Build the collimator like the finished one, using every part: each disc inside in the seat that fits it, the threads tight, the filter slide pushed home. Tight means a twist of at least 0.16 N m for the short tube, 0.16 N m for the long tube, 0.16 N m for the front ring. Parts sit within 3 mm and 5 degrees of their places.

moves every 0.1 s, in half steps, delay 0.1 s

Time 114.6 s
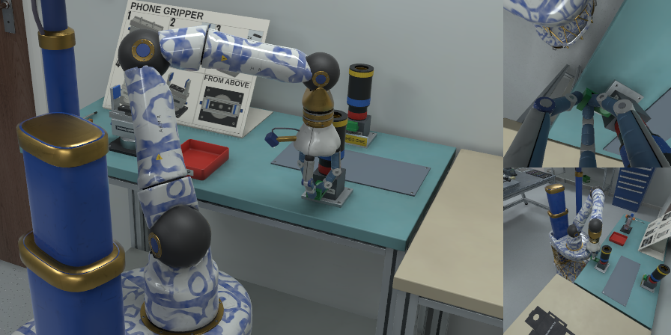C527 R536678587503600505541494591006t500484647i507505645m494505645e453608580

R502496508513500494500
R502494508513500494500e492500498
R505494509513500494500e492500498
R503496510513500494500
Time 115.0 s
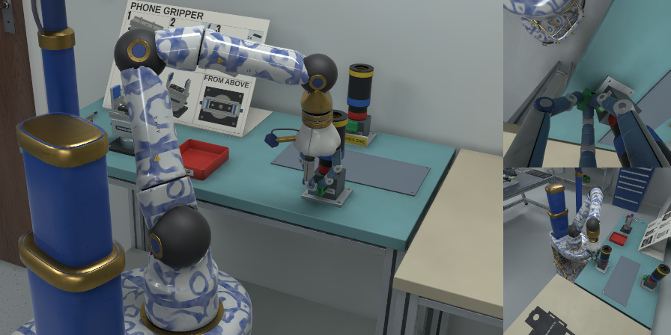C527 R537676589508598516541482590006t500485646i507506645m494506646e451607578

R502498508513500494500
R504498507512500493500
R504498507513500494500
R502498508515500493500
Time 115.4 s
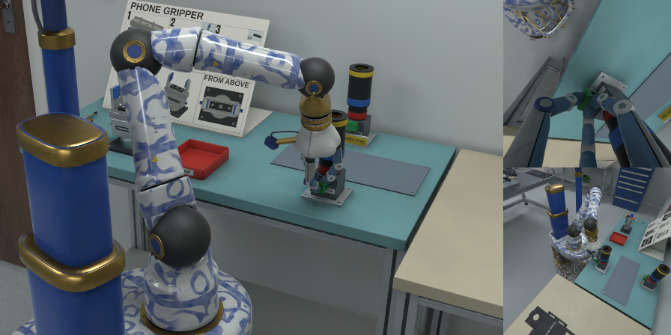C527 R538676591511597524540474588006t500485646i507507646m494506646e450607576

R504498507513500494500
R502498503509500495500
R501498502
hold
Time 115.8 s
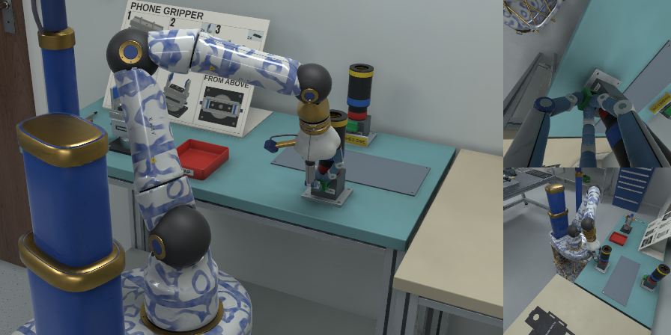C527 R539676592515594532539465585007t500485646i507507646m494507646e449606574

hold
Rm508492494
R500498500504500500500t500506497i496494496m504494495
R502498499510500497500t500501499i503498499m497499499
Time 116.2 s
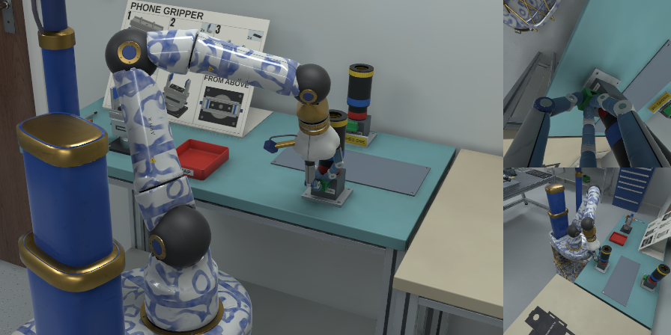C527 R539676592515594532539465585007t500485646i507507646m494507646e449606574

R501496497515500493500t500497500i509502500m491502500
R499492498519500493500t500496501i510502501m490502501e489498490
R499494498521498492500i509502501m490502501e491498489
R501498502523498491500
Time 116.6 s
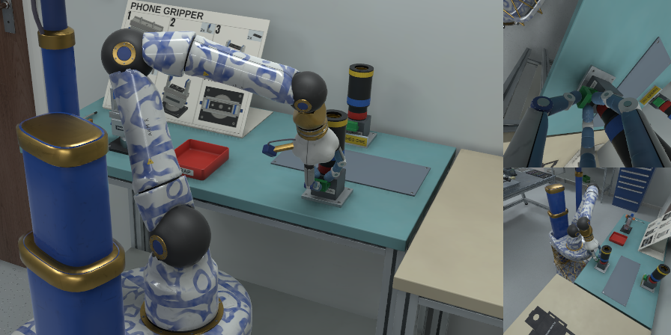C527 R539675592519588543537453580019t500481647i515509646m486509646e447606572

R501498502523500491500i501500500m498500500
R500498500520500490500m501500500
R499500503513500494500
R503500505m501500500
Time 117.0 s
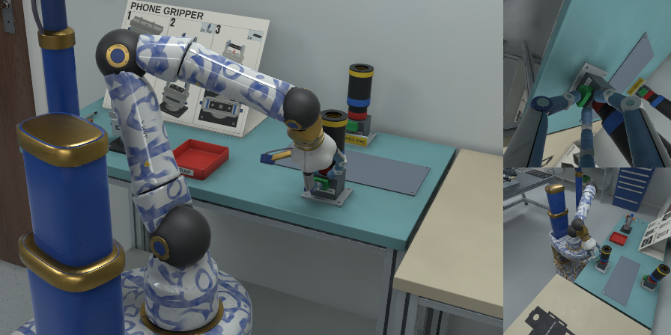C527 R539674593525579556533439572023t500481647i517510646m483510647e446605569

R504500507
R502498508
R502498508
R504500507
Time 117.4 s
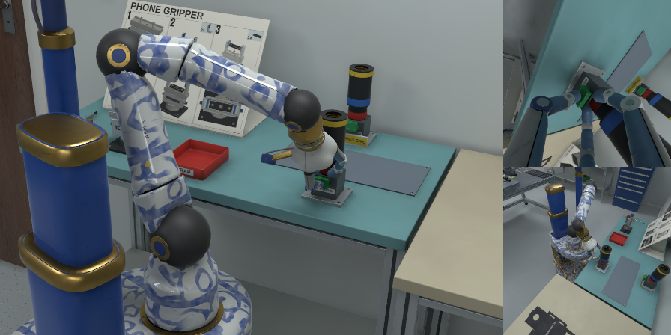C527 R540674594525579556533439572023t500480647i517509646m483510647e446604568

R503500505
R502500508t500501499
Rt500502499
R500500500t500503499
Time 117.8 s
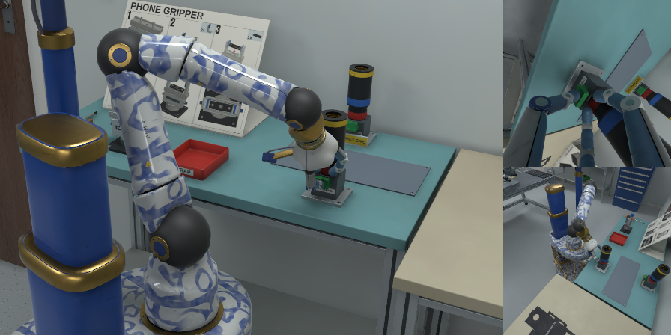C527 R540674595525579556533439572024t500478647i517509646m483510647e446604568

Rt500504499
Rt500504499
Rt500504499
Rt500504499
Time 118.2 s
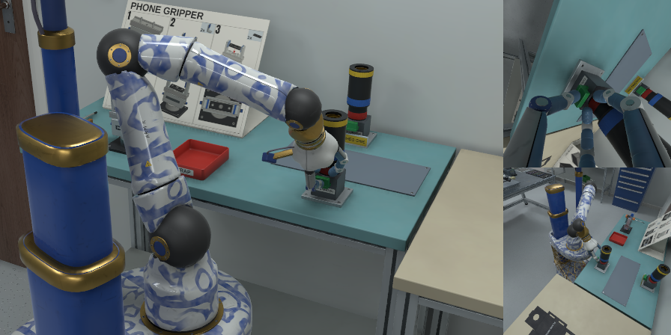C527 R540674595525579556533439572023t500480647i517509646m483510647e446604568

Rt500504499
Rt500504499
R497496495
R493488488t500504499
R490472480502500499500
R489456474503500498500t500496500i502501500m498501500
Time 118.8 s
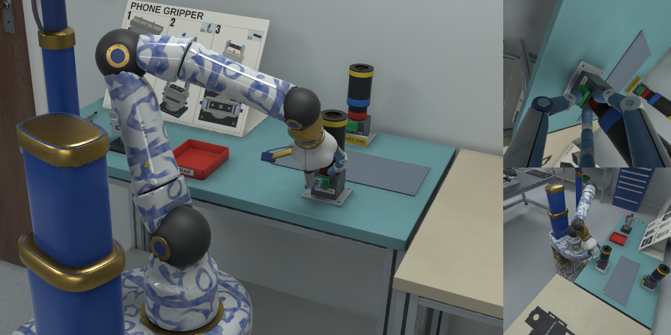C527 R540673594525579556533439572021t500483646i517509646m483510647e445605568

R491438477507500496500t500489501i507504500m493504500e483508506
R492422484511500496500t500484501i511507500m488507500e487508506
R493410485513500494500t500482500i515509500m485509500e490504499
R495404484513500494500t500482500i516510500m483509500e492502495
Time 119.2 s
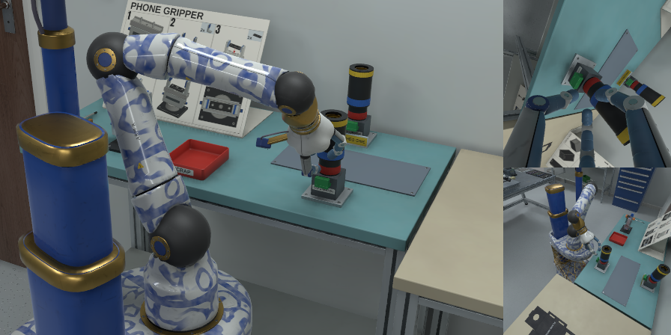C527 R538660589527575560531434568035t500474647i522512646m478513646e441607569

R494410487513500494500t500482500i517510500m483510500e498500492
R496422489511498496500t500484500i515508500m485508500e500498493
R498444492508498498500
R499466494506500499500i505503500m495503500
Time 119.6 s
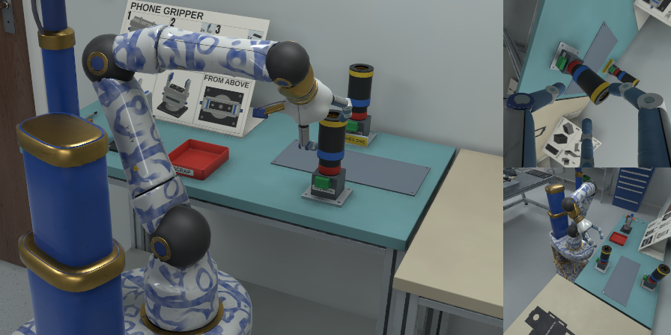C527 R536640586530569566528427563078t500452647i541524647m459523647e440607568

R499484498
hold
hold
hold
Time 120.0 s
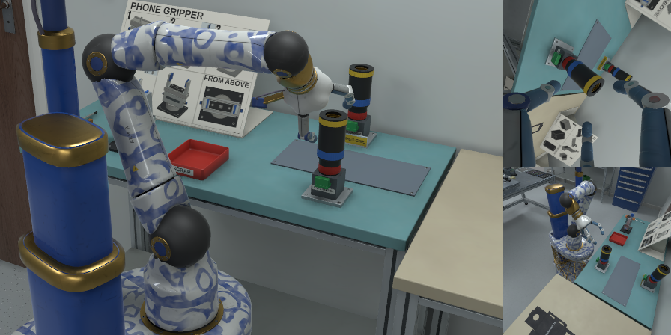C527 R536636586531567568528425561089t500447647i545526647m454526647e440607567

hold
hold
hold
hold
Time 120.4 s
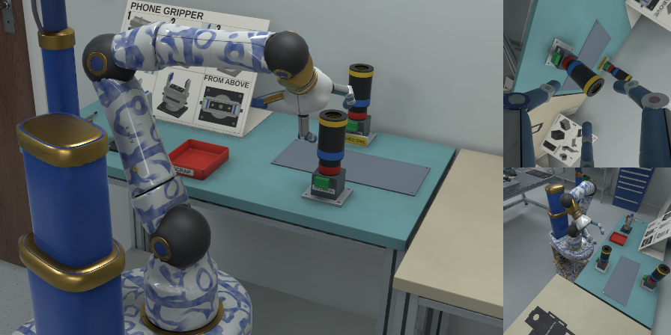C527 R536636586531567568528425561089t500447647i545526647m454526647e440607567

hold
hold
hold
hold
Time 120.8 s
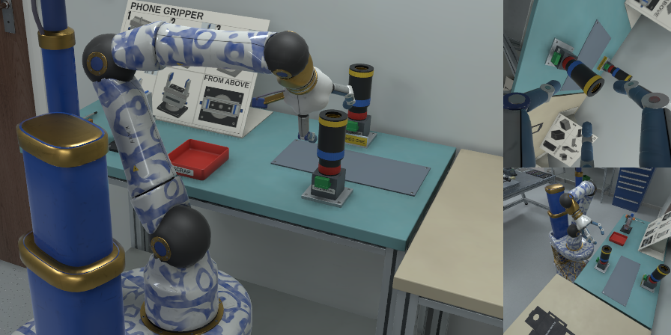C527 R536636586531567568528425561089t500447647i545526647m454526647e440607567

done
